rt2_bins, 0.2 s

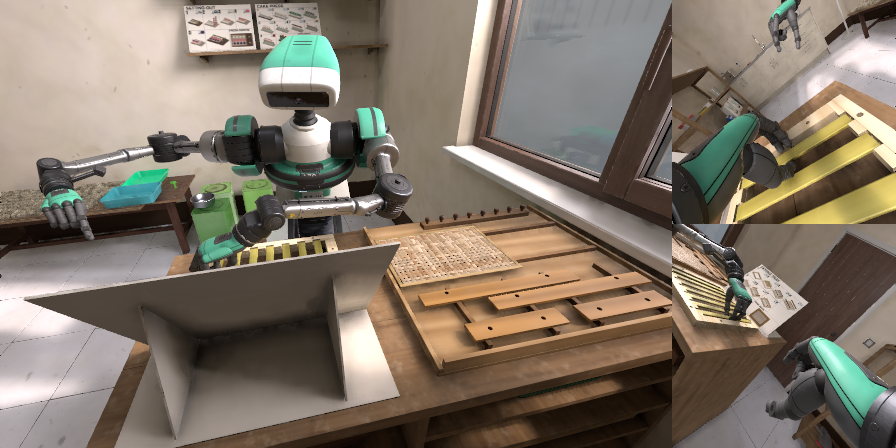R 413 -556 112, 38 30 -88, 69 54 48, 43, tips 15 7 125, 15 87 126, 6 43 73, -10 40 66, -22 39 60. L 518 -239 28, 3 -27 -96, -9 96 -28, 22, tips 15 -29 124, 23 -66 125, 6 -66 125, -10 -43 56, -22 -42 51. Base. Camera 1102 19 476, -87 5 -49, 9 100 -4

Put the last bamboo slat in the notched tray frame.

0 128 128 128 128 128 128 120 128 128 128 128 128 128 128 128 128 128 128 128 128 129 127 127 129 141 128 128 128 194 128 128 128 128 128 128 128 128 128 128 128 128 128 128 128 128 128 128
